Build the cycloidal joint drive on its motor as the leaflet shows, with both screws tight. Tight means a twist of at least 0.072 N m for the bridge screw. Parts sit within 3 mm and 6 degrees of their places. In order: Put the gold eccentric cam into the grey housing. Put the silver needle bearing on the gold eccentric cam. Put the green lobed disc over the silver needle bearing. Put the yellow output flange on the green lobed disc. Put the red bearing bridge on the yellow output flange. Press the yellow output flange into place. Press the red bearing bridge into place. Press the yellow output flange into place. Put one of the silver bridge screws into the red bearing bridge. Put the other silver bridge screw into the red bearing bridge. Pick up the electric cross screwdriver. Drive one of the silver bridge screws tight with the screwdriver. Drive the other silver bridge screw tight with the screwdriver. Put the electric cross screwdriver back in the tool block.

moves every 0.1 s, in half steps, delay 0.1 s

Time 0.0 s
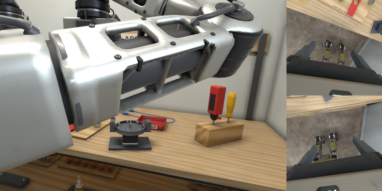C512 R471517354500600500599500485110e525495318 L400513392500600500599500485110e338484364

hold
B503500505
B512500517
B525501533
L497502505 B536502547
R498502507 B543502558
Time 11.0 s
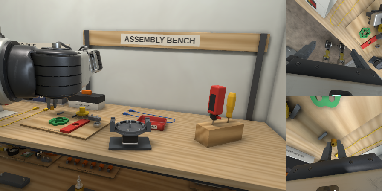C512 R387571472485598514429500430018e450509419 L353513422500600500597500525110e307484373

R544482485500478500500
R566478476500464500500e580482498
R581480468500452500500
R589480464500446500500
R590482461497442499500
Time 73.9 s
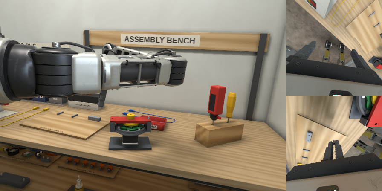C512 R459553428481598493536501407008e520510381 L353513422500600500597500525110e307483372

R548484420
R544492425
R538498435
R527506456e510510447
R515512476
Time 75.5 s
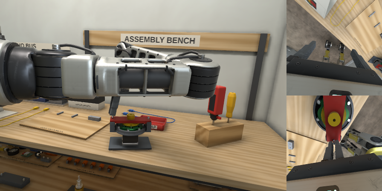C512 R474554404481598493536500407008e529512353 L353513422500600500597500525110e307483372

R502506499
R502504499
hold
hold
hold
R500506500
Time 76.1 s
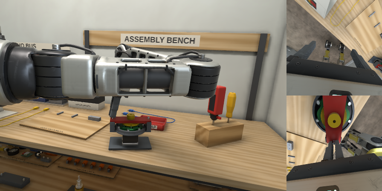C512 R474555404481598493536500407008e529512352 L353513422500600500597500525110e307483372

R501512502
hold
R500502500500500500515
R500500500500502500511
hold
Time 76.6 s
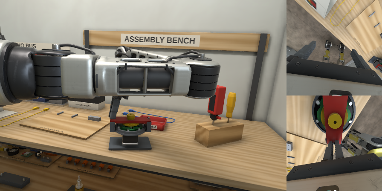C512 R474557404481598492535500406019e529512352 L353513422500600500597500525110e307483372

hold
hold
R501494502
R499486503
R498482501
R504482498500498500513
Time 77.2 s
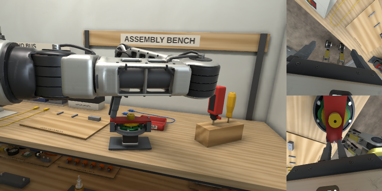C512 R474554404481598493535500406019e529512353 L353513422500600500597500525110e307483372

R523478501501498497500
R545474508502500495525
R569468511504502491500e501508481 Le498500501
R586462513505500488509
R592462512506500486500
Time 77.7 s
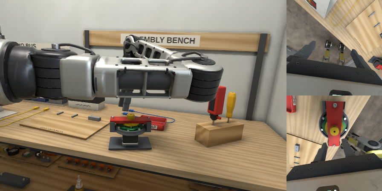C512 R488546406487599495536500407055e530513349 L353513422500600500597500525110e307483372

R593464514505500484507
R597464516506498481500e501486488 Le500498500
R600464517508498480507e499474485
R601464514508500480500e498468483
R601464514508500480503e498466483
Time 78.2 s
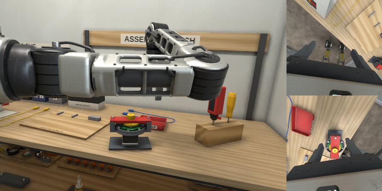C512 R515535410503600502536500407069e530508344 L353513422500600500597500525110e307483372

R601464514507500478500e497464486
R603462515507500478500e496458488
R604464517508500480500e494454489
R605468519508498480500e492452493
R603470520508498480500e490454498
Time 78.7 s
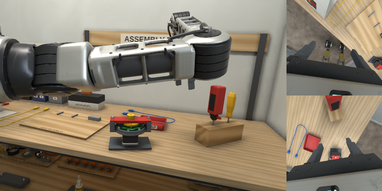C512 R544526414520598508536500407072e528497342 L353513422500600500597500525110e307483372

R599472520508500482500
R596478519507500483500
R591488517506498486500
R576500514505498488500
R556506511502500492500
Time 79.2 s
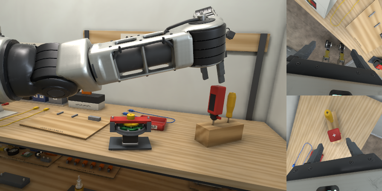C512 R568521418533594513537500407072e528494347 L353513422500600500597500525110e307483372

R531506506502500495500
hold
hold
hold
R500516504500496500494
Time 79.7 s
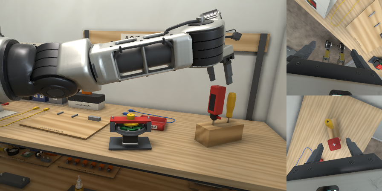C512 R572522419535593514537500407072e528494348 L353513422500600500597500525110e307483372

R501534506500490500493
R504548503500490500500
R504556498
R502556499500498500500
R500550500
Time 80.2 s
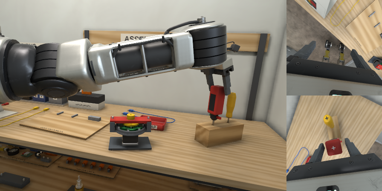C512 R573535419534593516543500410065e528495344 L353513422500600500597500525110e307483372

R498538501
R498526501
R500512500
hold
hold
